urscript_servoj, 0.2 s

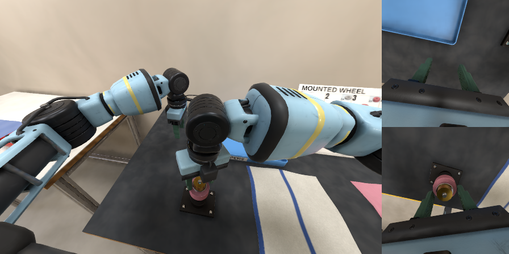R joints 125 11 -88 109 98 -91 69, 382 23 981, 0 0 -100, 48 -88 0, 53. L joints 116 23 -80 74 87 -98 -41, 599 138 967, 0 -1 -100, -100 2 0, 59. Torso joints 400. Base. Camera 201 15 1316, 77 14 -63, 18 -98 0
servoj([2.1808, 0.1925, -1.5272, 1.8952, 1.7187, -1.5895, 1.2076]) # right
rq_move(133) # right
servoj([2.0242, 0.4045, -1.3959, 1.2953, 1.5107, -1.7164, -0.7105]) # left
rq_move(118) # left
set_torso([0.400])
set_base([0.000, 0.000, 0.0000])

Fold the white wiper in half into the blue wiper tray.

servoj([2.1833, 0.1935, -1.5236, 1.8974, 1.7226, -1.5925, 1.2078]) # right
set_base([0.000, 0.000, 0.0001])
